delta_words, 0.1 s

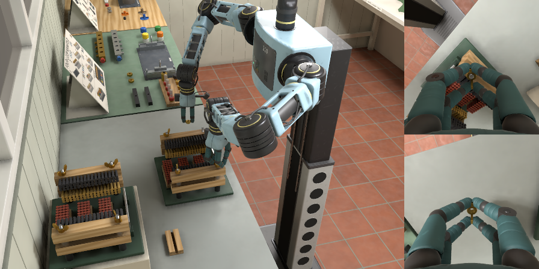R -70 1048 1548, 0 100 0, 1 0 -100, 0, tips 19 -6 130, 19 8 131, -19 7 131, -19 -7 131. L 44 964 1161, 1 100 1, -52 2 -85, 0, tips 19 5 131, 19 -9 131, -19 -6 130, -19 8 130. Base. Camera 1115, -1 59 81, 100 1 0

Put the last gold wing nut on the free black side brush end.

R up 10 near 8 ccw 6 open 1t500520488i500468478m500470478r500531478 L left 1 down 1 tipaway 0t499484492i500525486m500525484r500476485 B500500500
